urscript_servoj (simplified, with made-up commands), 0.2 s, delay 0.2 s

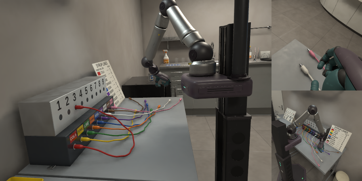R joints 56 42 10 110 122 -57 -3, 230 -389 120, 5 -31 -95, -99 -12 -2, 15, tips 17 26 107, 17 68 107, 7 44 74, -10 40 66, -21 39 60. Torso joints 804. Base. Camera 319 1025 416, 7 -97 -21, -100 -6 -7
servoj([0.9748, 0.7334, 0.1705, 1.9176, 2.1229, -0.9898, -0.0481])
rq_move(215)
set_thumb([0.017, 0.026, 0.107])
set_index([0.017, 0.068, 0.107])
set_middle([0.007, 0.044, 0.074])
set_ring([-0.010, 0.040, 0.066])
set_little([-0.021, 0.039, 0.060])
set_torso([0.804])
set_base([0.000, 0.000, 0.0000])

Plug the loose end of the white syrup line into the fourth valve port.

servoj([1.0756, 0.9783, 0.1227, 1.6685, 2.2362, -1.0338, -0.0459])
set_thumb([0.016, 0.025, 0.106])
set_little([-0.021, 0.039, 0.059])
set_base([0.000, 0.000, -0.0001])
